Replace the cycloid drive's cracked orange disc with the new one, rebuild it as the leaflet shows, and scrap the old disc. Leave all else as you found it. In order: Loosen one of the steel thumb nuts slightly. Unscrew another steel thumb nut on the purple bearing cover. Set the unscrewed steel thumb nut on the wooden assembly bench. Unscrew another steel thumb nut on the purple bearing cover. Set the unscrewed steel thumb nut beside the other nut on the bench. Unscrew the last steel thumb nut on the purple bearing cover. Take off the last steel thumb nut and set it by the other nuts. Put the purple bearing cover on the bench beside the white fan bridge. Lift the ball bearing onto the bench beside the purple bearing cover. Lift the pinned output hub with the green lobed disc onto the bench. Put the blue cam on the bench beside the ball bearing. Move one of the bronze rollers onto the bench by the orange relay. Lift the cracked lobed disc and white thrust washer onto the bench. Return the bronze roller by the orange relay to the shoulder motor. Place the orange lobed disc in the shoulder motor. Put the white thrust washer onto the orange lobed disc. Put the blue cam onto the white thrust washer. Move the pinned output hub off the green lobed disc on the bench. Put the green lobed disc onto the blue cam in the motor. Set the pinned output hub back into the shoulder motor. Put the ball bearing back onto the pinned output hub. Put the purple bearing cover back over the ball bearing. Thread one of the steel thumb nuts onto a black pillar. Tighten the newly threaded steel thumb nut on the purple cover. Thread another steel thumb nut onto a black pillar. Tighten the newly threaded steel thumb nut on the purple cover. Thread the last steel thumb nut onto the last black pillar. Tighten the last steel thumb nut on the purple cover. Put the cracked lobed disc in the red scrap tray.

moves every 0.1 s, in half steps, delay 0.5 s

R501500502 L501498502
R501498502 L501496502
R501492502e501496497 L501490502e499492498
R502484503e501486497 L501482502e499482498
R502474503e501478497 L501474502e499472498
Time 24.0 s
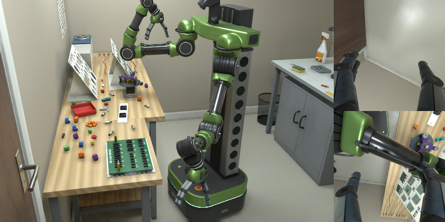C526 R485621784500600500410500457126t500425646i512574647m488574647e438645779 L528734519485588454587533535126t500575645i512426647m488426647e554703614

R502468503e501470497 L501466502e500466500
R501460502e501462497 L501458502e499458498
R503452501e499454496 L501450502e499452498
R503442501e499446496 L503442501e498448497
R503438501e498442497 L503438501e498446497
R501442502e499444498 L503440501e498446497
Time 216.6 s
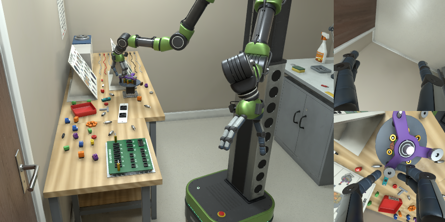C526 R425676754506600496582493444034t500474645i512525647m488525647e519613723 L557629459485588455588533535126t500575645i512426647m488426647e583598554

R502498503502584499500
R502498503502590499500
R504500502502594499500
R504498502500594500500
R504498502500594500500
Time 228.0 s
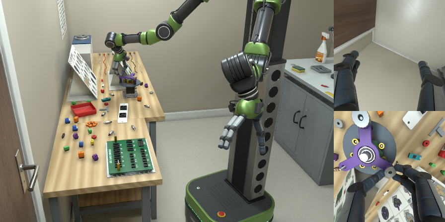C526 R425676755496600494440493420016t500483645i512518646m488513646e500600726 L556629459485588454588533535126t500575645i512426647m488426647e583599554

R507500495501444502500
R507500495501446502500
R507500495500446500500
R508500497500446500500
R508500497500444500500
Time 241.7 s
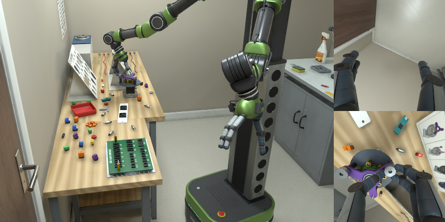C526 R426675755493600502403493523013t500484645i512519646m488509646e491588734 L556629459485588454588533535126t500575645i512426647m488426647e583598554

R505498489500444500500
R506500488500444500500
R508500490500442500500
R508500490499442498500
R506500491499444498500
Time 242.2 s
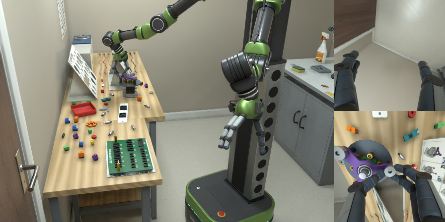C526 R426675755493600499402493480014t500483645i512518646m488509646e491590731 L556629459485588454588533535126t500575645i512426647m488426647e583598554

R508500490499444498500
R509500492500444500500m500497499
R509500492500444500500
R510500493500444500500
R510500493500444500500
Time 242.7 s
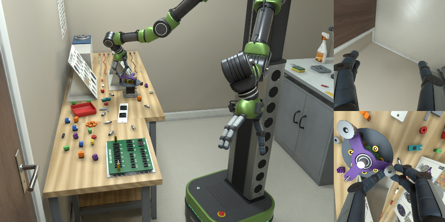C526 R425675755494600496420493441014t500483645i512518646m488509646e496595728 L556629459485588454588533535126t500575645i512426647m488426647e583598554

R510500493502444499500
R508500494502444499500
R508500494501444497500
R508500494499444498500
R509502496500446500500
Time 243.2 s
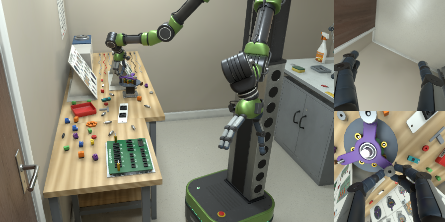C526 R425675755496600494451493413014t500483645i512518646m488509646e501601725 L556629459485588454588533535126t500575645i512426647m488426647e583599554

R509502496500446500500
R509502496500444500500
R508500497500444500500
R508502497500444500500
R508502497500446500500t500511496m500498500
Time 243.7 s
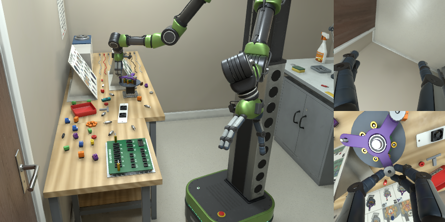C526 R424675755499600493492493401014t500482645i512518646m488508646e507605723 L556629459485588454588533535126t500575645i512426647m488426647e583599554

R509502499500446500500
R507502500500446500500
R507502500500444500500
R507502500500446500500
R507500500500448500500
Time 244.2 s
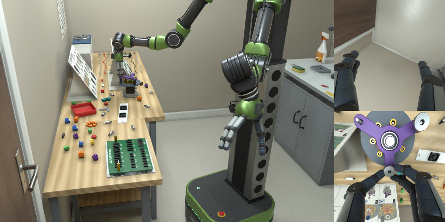C526 R424675754502600494534493406014t500482645i512517646m488508646e513610722 L557629459485588455588533535126t500575645i512426647m488426647e583599554

R506500501500456500500
R506500501500466500500
R506500501500480500500
R504500502500490500500
hold
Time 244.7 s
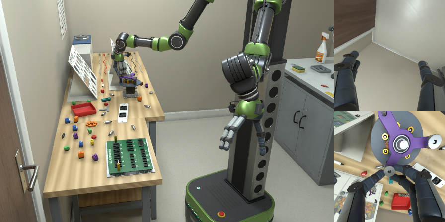C526 R424675754504600495569493428013t500483645i512517646m488508647e518612723 L557629459485588455588533535126t500575645i512426647m488426647e583599554

hold
hold
hold
hold
hold
